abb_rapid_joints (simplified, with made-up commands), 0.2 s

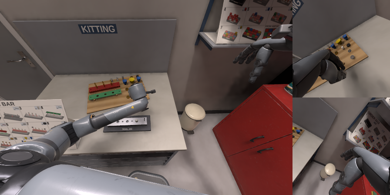R joints 53 105 -32 130 88 -70 50, 521 -295 1266, 0 0 -100, 100 0 0, 96, tips 17 -13 122, 29 106 123, 6 107 125, -18 107 121. L joints 26 36 -48 108 6 -94 86, 560 156 938, 0 -1 -100, -85 -53 0, 7, tips 17 -36 124, 25 -60 124, 6 -60 125, -13 -42 56. Torso joints 749. Base. Head 10 50. Camera 126 13 1500, 63 11 -77, 17 -98 0
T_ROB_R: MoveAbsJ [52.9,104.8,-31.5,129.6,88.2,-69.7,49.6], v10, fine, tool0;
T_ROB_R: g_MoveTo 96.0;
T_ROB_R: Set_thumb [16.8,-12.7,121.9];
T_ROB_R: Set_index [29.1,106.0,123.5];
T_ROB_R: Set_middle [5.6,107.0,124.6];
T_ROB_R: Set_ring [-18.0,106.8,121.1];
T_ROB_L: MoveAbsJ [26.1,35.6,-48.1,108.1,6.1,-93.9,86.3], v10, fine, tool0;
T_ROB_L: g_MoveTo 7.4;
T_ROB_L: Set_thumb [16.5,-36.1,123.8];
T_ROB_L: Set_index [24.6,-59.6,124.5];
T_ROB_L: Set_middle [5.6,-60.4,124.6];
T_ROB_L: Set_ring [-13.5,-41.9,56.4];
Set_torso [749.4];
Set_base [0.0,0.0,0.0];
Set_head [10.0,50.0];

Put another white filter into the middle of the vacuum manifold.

T_ROB_R: MoveAbsJ [52.9,104.9,-31.5,129.7,88.1,-69.7,49.6], v10, fine, tool0;
T_ROB_L: MoveAbsJ [19.5,39.3,-48.1,117.8,3.7,-97.0,87.7], v300, fine, tool0;
T_ROB_L: g_MoveTo 0.0;
T_ROB_L: Set_thumb [17.7,-46.6,120.7];
T_ROB_L: Set_index [24.7,-54.0,122.8];
T_ROB_L: Set_middle [5.6,-54.8,122.5];
T_ROB_L: Set_ring [-13.3,-42.0,56.3];
